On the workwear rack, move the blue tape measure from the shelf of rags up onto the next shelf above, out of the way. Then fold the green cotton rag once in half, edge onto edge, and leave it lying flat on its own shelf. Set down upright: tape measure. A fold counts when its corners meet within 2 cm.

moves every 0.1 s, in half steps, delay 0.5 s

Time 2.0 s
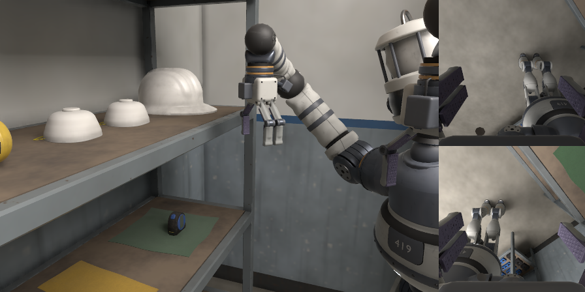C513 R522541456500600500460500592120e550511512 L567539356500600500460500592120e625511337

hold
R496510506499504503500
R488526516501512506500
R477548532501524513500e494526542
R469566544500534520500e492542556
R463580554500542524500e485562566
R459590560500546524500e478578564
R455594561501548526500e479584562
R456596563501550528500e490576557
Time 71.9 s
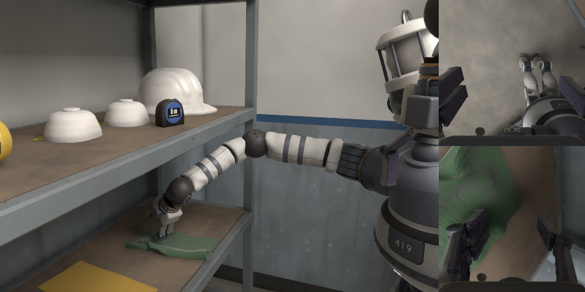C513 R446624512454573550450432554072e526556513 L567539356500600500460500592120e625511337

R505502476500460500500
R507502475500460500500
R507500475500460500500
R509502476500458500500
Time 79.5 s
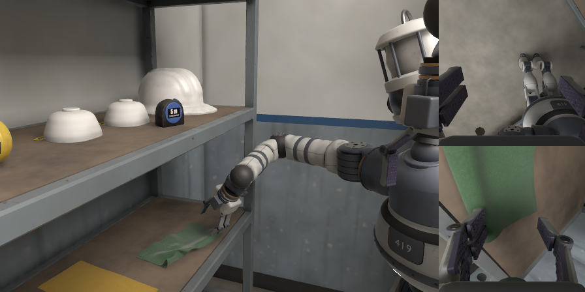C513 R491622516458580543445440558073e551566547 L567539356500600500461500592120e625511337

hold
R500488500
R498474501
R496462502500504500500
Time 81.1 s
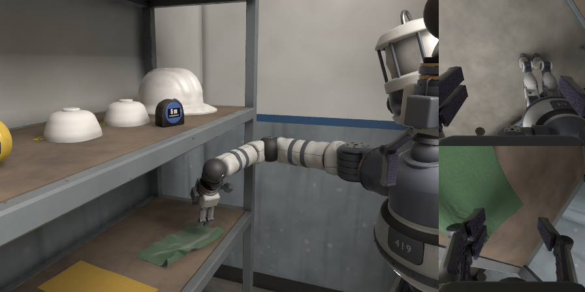C513 R481616520478580555470440575073e541567538 L567539356500600500460500592120e625511337

hold
R500502500500500500500
hold
R500500500
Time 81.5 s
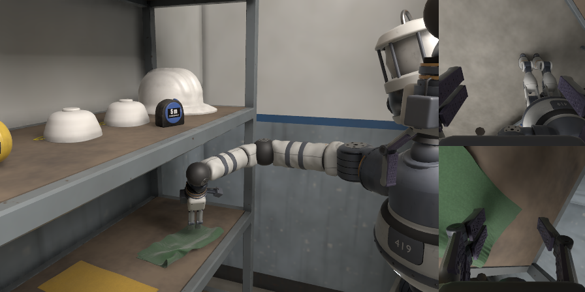C513 R476620522487580558482440578073e536568531 L567539356500600500460500592120e625511337

hold
R497490497500494500500
R491474489500482500500
R484460479501468502500
R477454468501454502500
R473462459501444502500e511492515
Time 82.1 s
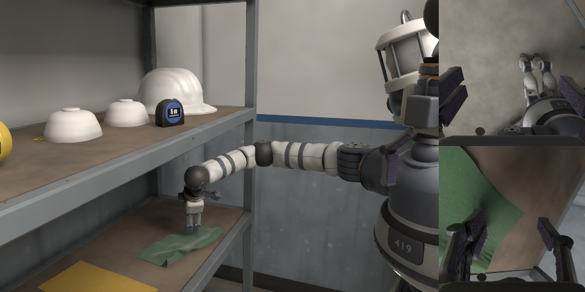C513 R475622522487580558482440578073e535568530 L567539356500600500460500592120e625511337

R472478456502438504500e515500520
R473494453502436505500
R474498450502436505500
R476496450501434506500
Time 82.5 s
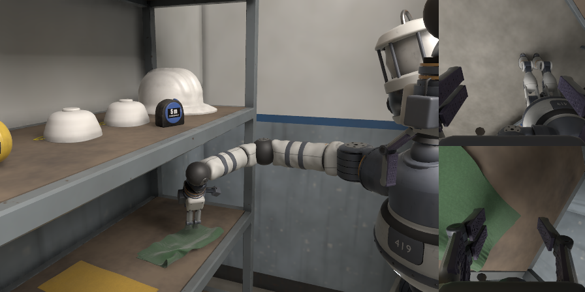C513 R473618521483580557477440577073e536567531 L567539356500600500460500592120e625511337

R476496450501434506500
R474498450501434506500
R476500450500434504500
R476498450500434504500
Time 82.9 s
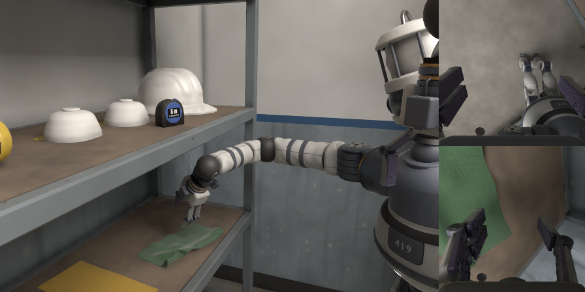C513 R468612512458579545448438559073e538566535 L567539356500600500460500592120e625511337

R476498450501434506500
R476498450501434506500
R477498449501434506500
R479500452500438504500
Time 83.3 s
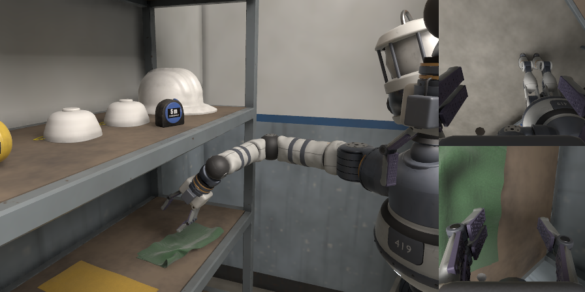C513 R463612502440576524430435531073e542565539 L567539356500600500461500592120e625511337

R481506456500444504500
R481520462500454504500e491512491
R485532472499466503500
R490540478500478500500
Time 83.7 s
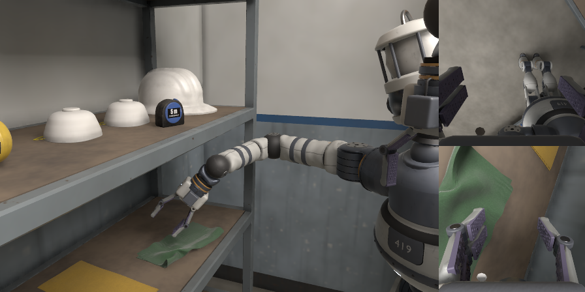C513 R458611491433574496426433498073e545565541 L567539356500600500460500592120e625511337

R494542485500486500500
R497530488500490500500
R498516496
hold
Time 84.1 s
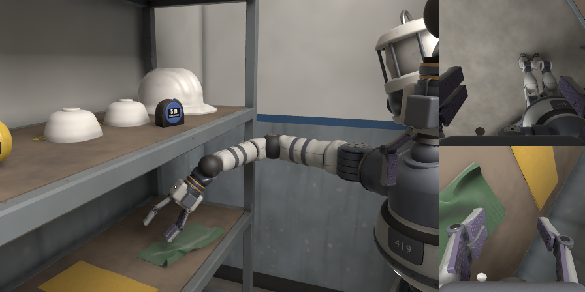C513 R454612483437572472434431470073e544565541 L567539356500600500461500592120e625511337

hold
hold
R500502500
R500508500
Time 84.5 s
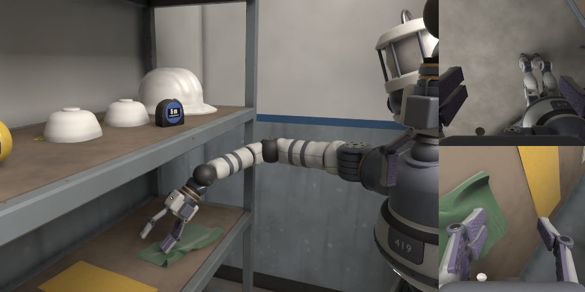C513 R453620479441572464439431462073e542568538 L567539356500600500460500592120e625511337

R500512500
R500514500
R500512500
R500512500
R500512500
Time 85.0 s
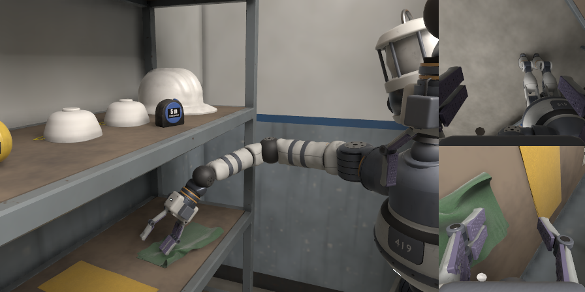C513 R453620479441572464439431462073e542568538 L567539356500600500460500592120e625511337

R500514500
R500500500
hold
hold
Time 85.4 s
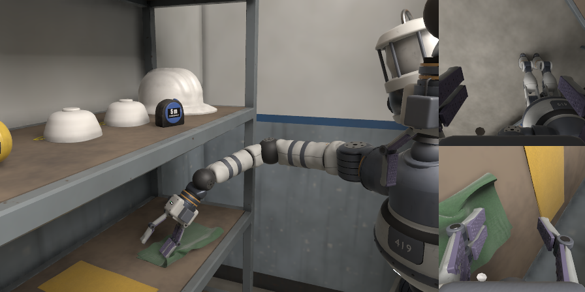C513 R453623479441572464439431462073e541569538 L567539356500600500460500592120e625511337

hold
hold
hold
R496504502500502500500
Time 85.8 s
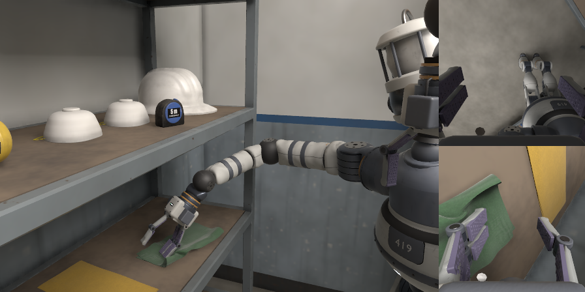C513 R453624479441572464439431462072e541569538 L567539356500600500461500592120e625511337

R493506505500506500500
R480506513500516500500
R464506522500526500500
R453504527500534500500
R454504529500536500500
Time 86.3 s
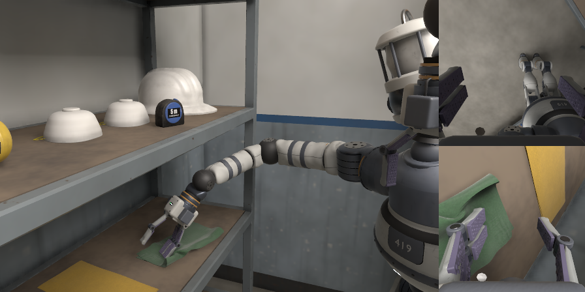C513 R453624479441572464439431462073e541569538 L567539356500600500460500592120e625511337

R458502529501538502500
R462502528501538502500
R466502526501538502500
R472502526500538500500
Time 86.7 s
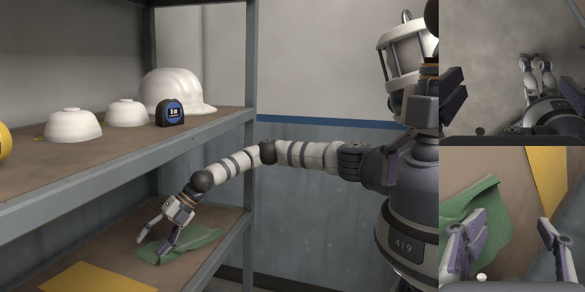C513 R448624482437572471435431470072e540569536 L567539356500600500460500592120e625511337

R476502524501538502500
R477502523501536502500
R480502524501536502500e482510469
R482502523500538500500e483510466
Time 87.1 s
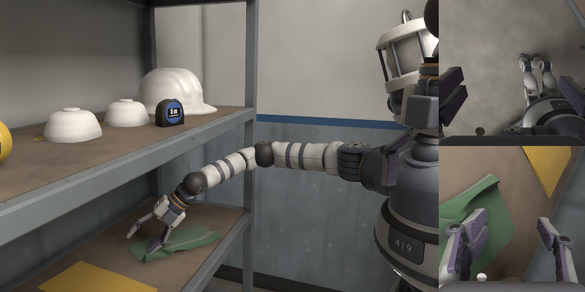C513 R441624487432572487429431487072e536569531 L567539356500600500460500592120e625511337

R486502522502538499500e482508464
R489504520503538501500
R494504520503538501500
R496502519501538502500
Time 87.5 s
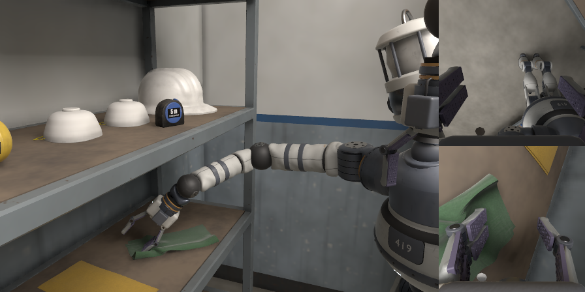C513 R436624491431572503428431504072e532570526 L567539356500600500460500592120e625511337

R502502519500536500500
R505502517500536500500
R509502516503538501500
R511502515503538501500
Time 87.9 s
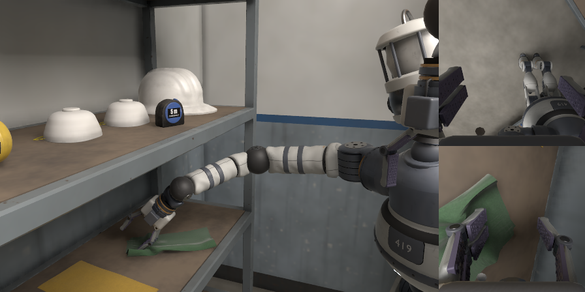C513 R434624495434572520431431521072e529571519 L567539356500600500460500592120e625511337

R511502515502534499500
R510502513500530500500
R509502509500520500500
R504502505
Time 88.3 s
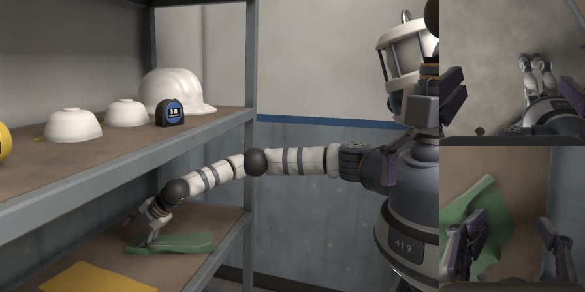C513 R434624498441572535438431537072e526571513 L567539356500600500460500592120e625511337

hold
hold
R511502506
R524502509e510506533
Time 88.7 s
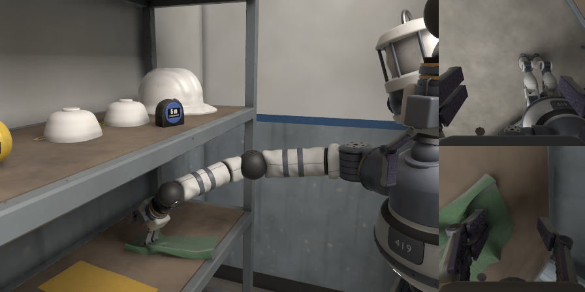C513 R436624501448572546446431548072e524571506 L567539356500600500460500592120e625511337

R534502513
R539502513
R542504512
R546504510
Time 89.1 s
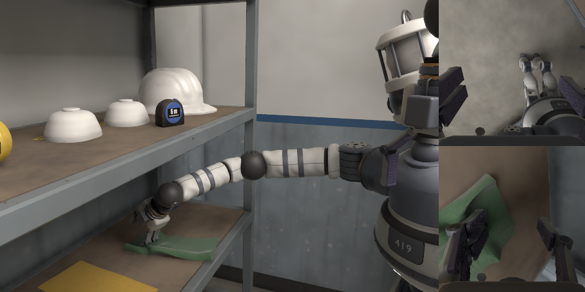C513 R436624501450572548448431550072e524571505 L567539356500600500460500592120e625511337

R551504506
R554502503
R556502499
R556502499
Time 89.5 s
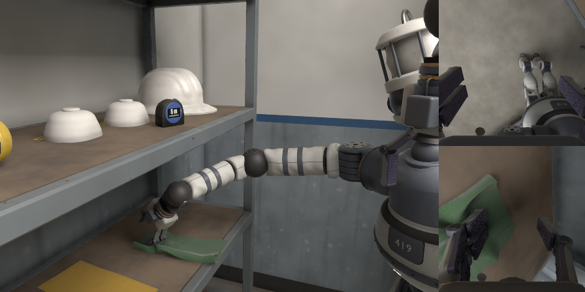C513 R443624503450572548449430550072e526572512 L567539356500600500460500592120e625511337

R557504496
R557504495e516504526
R558504492e517506523
R558504492
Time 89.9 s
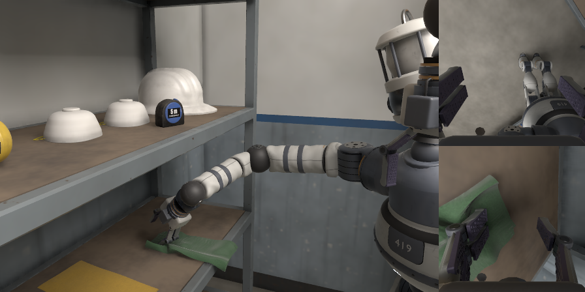C513 R451624504449572548449430550072e530571521 L567539356500600500461500592120e625511337

R555502491
R556504488
R556502488
R555502486
